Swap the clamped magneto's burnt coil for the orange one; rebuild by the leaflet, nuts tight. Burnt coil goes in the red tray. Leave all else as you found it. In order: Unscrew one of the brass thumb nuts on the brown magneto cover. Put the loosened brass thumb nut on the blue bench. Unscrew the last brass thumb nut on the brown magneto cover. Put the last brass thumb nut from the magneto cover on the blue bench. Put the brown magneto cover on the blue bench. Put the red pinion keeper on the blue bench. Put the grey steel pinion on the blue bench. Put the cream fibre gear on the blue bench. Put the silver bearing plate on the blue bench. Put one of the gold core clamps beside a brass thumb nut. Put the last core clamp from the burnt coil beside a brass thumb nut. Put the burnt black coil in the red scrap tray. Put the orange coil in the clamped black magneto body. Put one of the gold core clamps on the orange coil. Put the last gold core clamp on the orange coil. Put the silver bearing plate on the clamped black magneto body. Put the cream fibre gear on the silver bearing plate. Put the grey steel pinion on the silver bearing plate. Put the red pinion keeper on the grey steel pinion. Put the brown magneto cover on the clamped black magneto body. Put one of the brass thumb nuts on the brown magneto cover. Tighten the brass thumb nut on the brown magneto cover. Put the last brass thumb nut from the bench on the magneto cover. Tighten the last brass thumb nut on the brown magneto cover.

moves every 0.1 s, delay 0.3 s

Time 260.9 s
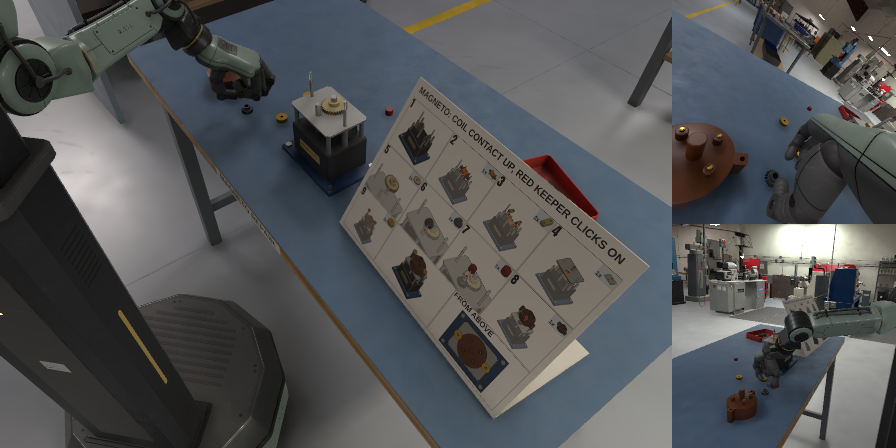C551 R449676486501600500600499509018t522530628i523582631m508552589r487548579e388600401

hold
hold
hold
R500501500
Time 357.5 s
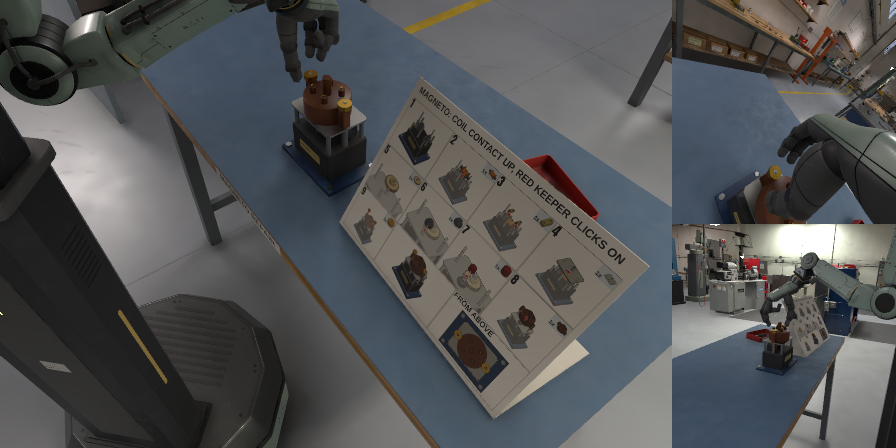C551 R486629454501600500543499590054t519519648i530592650m508592650r486549580e398600408

hold
hold
R500500500
hold
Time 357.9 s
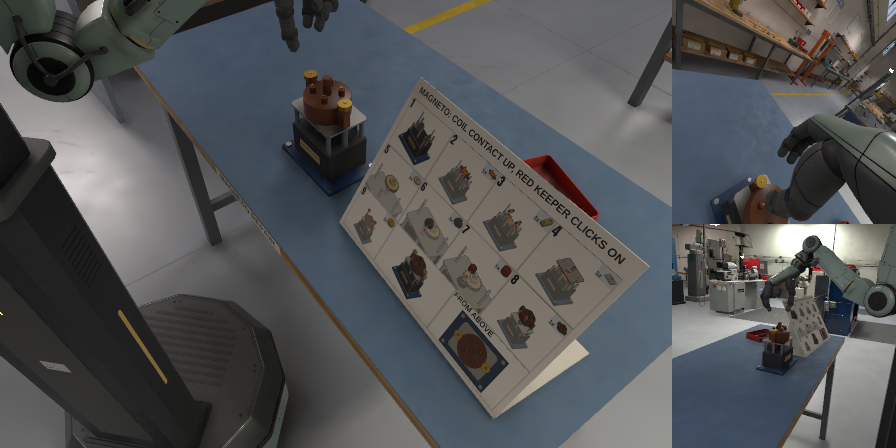C551 R486617454501600500543499590054t519519648i530592650m508592650r486549580e403600409

hold
hold
hold
hold
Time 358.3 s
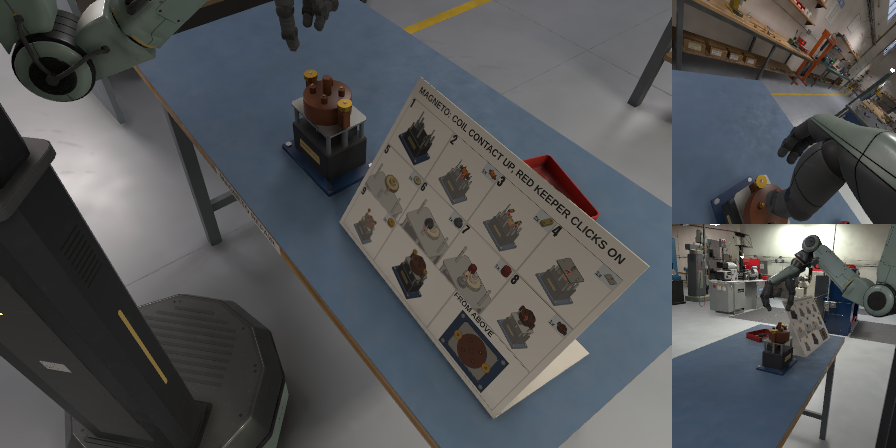C551 R486617454500600500542500591054t519519648i530592650m508592650r486549580e403600409

hold
hold
hold
hold
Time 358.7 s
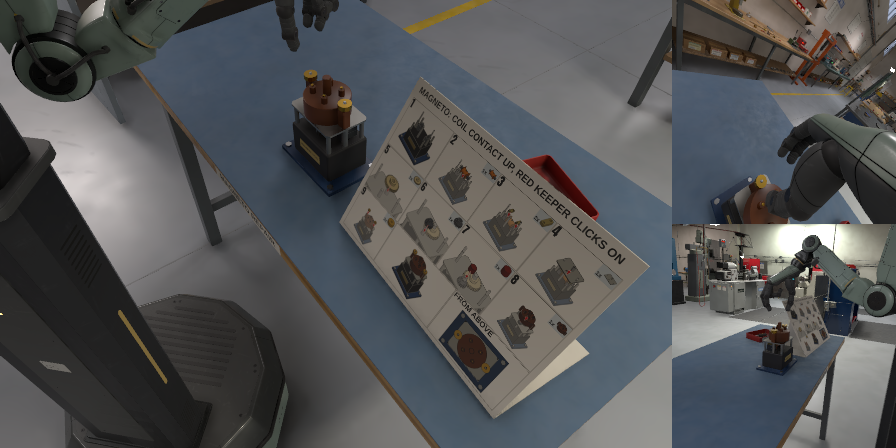C551 R486617454500600500543500591054t519519648i530592650m508592650r486549580e403600409

hold
hold
hold
hold
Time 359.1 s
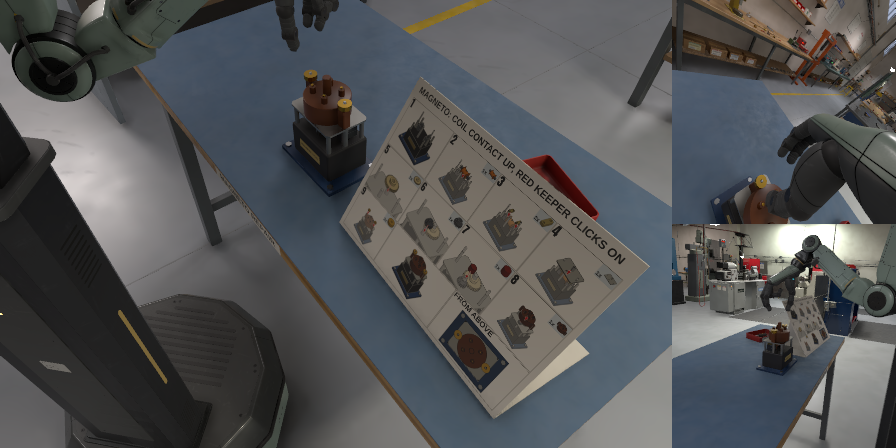C551 R486617454500600500543500591054t519519648i530592650m508592650r486549580e403600409

done
